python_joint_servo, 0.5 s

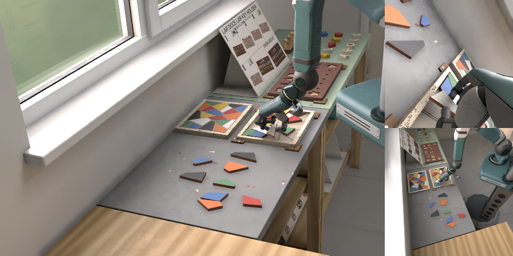R joints -31 46 132 -37 -20, 434 228 32, 16 -15 -98, 68 73 0, 8, tips 17 30 107, 18 63 108, 6 44 67. Torso joints 661. Base. Camera -1030 974 866, 85 -28 -44, -34 -94 -8
arm.servo_j([-0.542, 0.810, 2.297, -0.641, -0.356])
arm.gripper.move(0.008)
arm.move_thumb(0.017, 0.030, 0.107)
arm.move_index(0.018, 0.063, 0.108)
arm.move_middle(0.006, 0.044, 0.067)
torso.move(0.661)
base.move(0.000, 0.000, 0.000)

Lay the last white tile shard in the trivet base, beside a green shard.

arm.servo_j([-0.442, 0.804, 2.402, -0.742, -0.357])
arm.gripper.move(0.006)
arm.move_thumb(0.018, 0.032, 0.105)
arm.move_index(0.019, 0.060, 0.107)
